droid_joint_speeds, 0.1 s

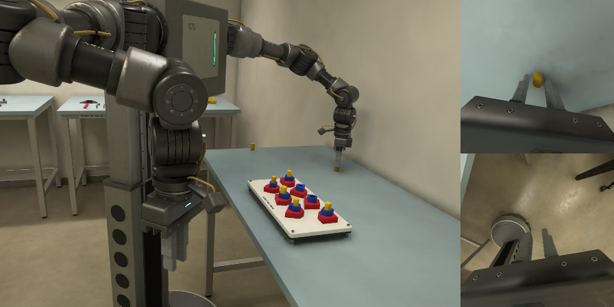R joints 83 78 -102 122 -75 -11 135, 345 -477 1006, 0 0 -100, -4 -100 0, 20. L joints 76 54 -113 65 -55 7 109, 503 553 889, 0 -1 -100, -8 100 -1, 31. Torso joints 889. Base. Camera 614 -898 1357, -37 88 -31, 91 40 4

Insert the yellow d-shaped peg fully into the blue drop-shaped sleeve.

[0.00, 0.00, 0.00, 0.00, 0.00, 0.00, 0.00, 0.82, -0.03, -0.02, 0.00, -0.04, 0.02, 0.01, -0.02, 0.72, 0.000, 0.000, 0.000, 0.00]
